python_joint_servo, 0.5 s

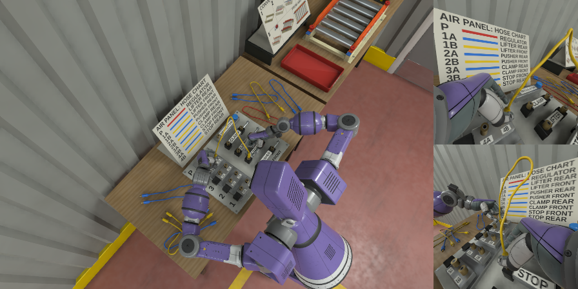R joints 63 93 -47 124 130 -29 3, 416 -205 927, -16 70 -69, 97 25 3, 9, tips 16 30 124, 17 64 126, 6 44 64, -10 42 57. L joints 101 31 -73 100 67 -42 67, 554 -88 926, -19 -69 -69, -96 27 0, 10, tips 16 -29 124, 16 -64 126, 6 -44 65, -10 -42 59. Torso joints 350. Base. Camera 138 381 2370, 28 -33 -90, -79 -61 -2
right.servo_j([1.108, 1.626, -0.812, 2.168, 2.265, -0.502, 0.045])
right.gripper.move(0.009)
right.move_thumb(0.016, 0.030, 0.124)
right.move_index(0.017, 0.064, 0.126)
right.move_middle(0.006, 0.044, 0.064)
right.move_ring(-0.010, 0.042, 0.057)
left.servo_j([1.759, 0.547, -1.279, 1.738, 1.167, -0.731, 1.174])
left.gripper.move(0.010)
left.move_thumb(0.016, -0.029, 0.124)
left.move_index(0.016, -0.064, 0.126)
left.move_middle(0.006, -0.044, 0.065)
left.move_ring(-0.010, -0.042, 0.059)
torso.move(0.350)
base.move(0.000, 0.000, 0.000)

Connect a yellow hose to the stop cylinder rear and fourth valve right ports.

right.servo_j([1.115, 1.620, -0.782, 2.170, 2.217, -0.547, 0.132])
right.gripper.move(0.010)
right.move_thumb(0.015, 0.029, 0.125)
right.move_index(0.016, 0.065, 0.126)
right.move_middle(0.007, 0.043, 0.073)
right.move_ring(-0.010, 0.040, 0.065)
left.servo_j([1.768, 0.550, -1.271, 1.747, 1.170, -0.741, 1.179])
left.gripper.move(0.011)
left.move_thumb(0.015, -0.029, 0.125)
left.move_index(0.015, -0.065, 0.125)
left.move_middle(0.006, -0.044, 0.072)
left.move_ring(-0.010, -0.041, 0.065)
